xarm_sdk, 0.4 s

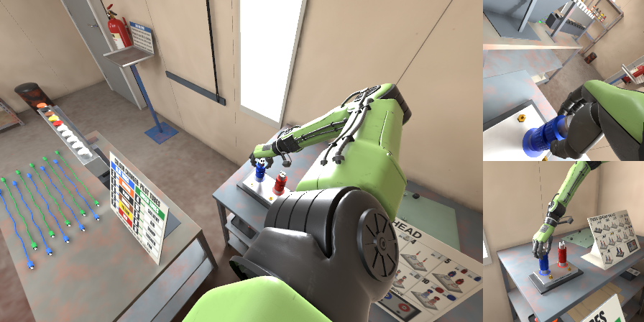R 353 -532 977, 5 -11 -99, 95 32 2, 39, tips 15 19 124, 24 72 126, 6 74 126, -10 40 64. Base. Head -52 50. Camera 98 -61 1634, 39 -51 -77, -79 -61 0
arm.set_servo_cartesian([352.8, -532.3, 976.5, 179.1, 7.2, 108.3])
arm.set_gripper_position(346)
arm.move_thumb(15.1, 19.2, 124.3)
arm.move_index(23.9, 72.4, 125.6)
arm.move_middle(6.2, 73.9, 125.6)
arm.move_ring(-9.9, 40.4, 63.8)
base.move(0.0, 0.0, 0.0)
head.move(-52.1, 50.0)

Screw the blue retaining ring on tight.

arm.set_servo_cartesian([353.2, -532.8, 975.8, 179.2, 5.0, 103.7])
arm.set_gripper_position(211)
arm.move_thumb(16.0, 26.3, 123.5)
arm.move_index(23.1, 67.9, 124.8)
arm.move_middle(6.2, 69.7, 124.7)
arm.move_ring(-9.9, 40.4, 59.4)
base.move(0.1, 0.0, 0.0)
